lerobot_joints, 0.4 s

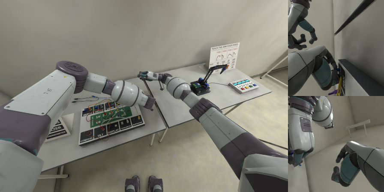R joints 61 17 -53 44 -23 74 45, 803 45 182, 29 90 -33, -34 42 84, 6, tips 24 39 133, 26 77 135, 9 54 93. L joints 89 18 -123 96 20 -99 71, 673 108 61, 19 79 -59, -98 20 -6, 0, tips 21 -43 133, 28 -67 137, 9 -56 79. Torso joints 548. Base. Head 0 51. Camera 132 0 742, 63 0 -78, 0 -100 0
{"right_j1.pos": 61.1, "right_j2.pos": 16.7, "right_j3.pos": -53.1, "right_j4.pos": 43.9, "right_j5.pos": -22.8, "right_j6.pos": 73.8, "right_j7.pos": 44.9, "right_grip.pos": 5, "right_thumb_x.pos": 24.2, "right_thumb_y.pos": 39.1, "right_thumb_z.pos": 133.2, "right_index_x.pos": 26.3, "right_index_y.pos": 77.1, "right_index_z.pos": 135.4, "right_middle_x.pos": 8.8, "right_middle_y.pos": 54.1, "right_middle_z.pos": 92.7, "left_j1.pos": 88.7, "left_j2.pos": 17.7, "left_j3.pos": -122.6, "left_j4.pos": 96.0, "left_j5.pos": 20.3, "left_j6.pos": -99.0, "left_j7.pos": 70.8, "left_grip.pos": 0, "left_thumb_x.pos": 21.0, "left_thumb_y.pos": -42.8, "left_thumb_z.pos": 133.1, "left_index_x.pos": 27.7, "left_index_y.pos": -67.4, "left_index_z.pos": 137.1, "left_middle_x.pos": 8.9, "left_middle_y.pos": -56.1, "left_middle_z.pos": 78.6, "t1.pos": 548.0, "forward.pos": 0.0, "left.pos": 0.0, "turn_left.pos": 0.0, "pan.pos": 0.0, "tilt.pos": 50.9}

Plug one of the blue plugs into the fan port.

{"right_j1.pos": 61.1, "right_j2.pos": 16.6, "right_j3.pos": -53.1, "right_j4.pos": 43.7, "right_j5.pos": -22.8, "right_j6.pos": 73.9, "right_j7.pos": 44.8, "right_grip.pos": 5, "right_thumb_x.pos": 24.1, "right_thumb_y.pos": 39.1, "right_thumb_z.pos": 133.2, "right_index_x.pos": 26.3, "right_index_y.pos": 77.0, "right_index_z.pos": 135.5, "right_middle_x.pos": 8.8, "right_middle_y.pos": 54.0, "right_middle_z.pos": 92.5, "left_j1.pos": 88.6, "left_j2.pos": 17.7, "left_j3.pos": -122.6, "left_j4.pos": 95.9, "left_j5.pos": 20.4, "left_j6.pos": -98.9, "left_j7.pos": 70.8, "left_grip.pos": 2, "left_thumb_x.pos": 20.8, "left_thumb_y.pos": -39.5, "left_thumb_z.pos": 133.2, "left_index_x.pos": 27.6, "left_index_y.pos": -71.2, "left_index_z.pos": 137.2, "left_middle_x.pos": 8.9, "left_middle_y.pos": -56.2, "left_middle_z.pos": 79.2, "t1.pos": 548.0, "forward.pos": 0.0, "left.pos": 0.0, "turn_left.pos": 0.0, "pan.pos": -0.1, "tilt.pos": 50.7}
